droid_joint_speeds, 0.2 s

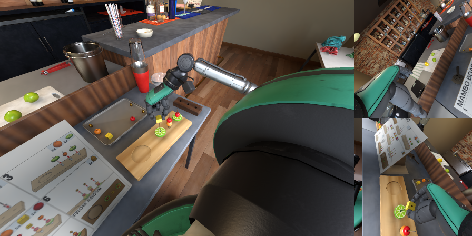R joints 4 67 1 126 91 -74 -25, 364 -238 144, -7 2 -100, 51 86 -2, 8, tips 15 31 125, 15 64 126, 7 45 65, -10 42 58, -21 41 52. L joints 84 121 -39 123 115 -67 -7, 320 422 454, 35 10 -93, -91 28 -31, 96, tips 15 12 123, 21 -106 124, 4 -106 125, -13 -107 122, -28 -104 102. Torso joints 332. Base. Head -43 46. Camera 78 -55 508, 48 -47 -74, -68 -73 3

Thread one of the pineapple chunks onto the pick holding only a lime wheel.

[-0.03, -0.01, 0.01, 0.00, -0.01, 0.01, -0.01, 1.00, 0.000, 0.000, 0.000, 0.000, 0.000, 0.000, 0.000, 0.000, 0.000, 0.000, 0.000, 0.000, 0.000, 0.000, 0.000, 0.00, 0.00, 0.00, 0.00, 0.00, 0.00, 0.00, 0.00, 0.000, 0.000, 0.000, 0.000, 0.000, 0.000, 0.000, 0.000, 0.000, 0.000, 0.000, 0.000, 0.000, 0.000, 0.000, 0.000, 0.000, 0.000, 0.00, 0.00, 0.00]
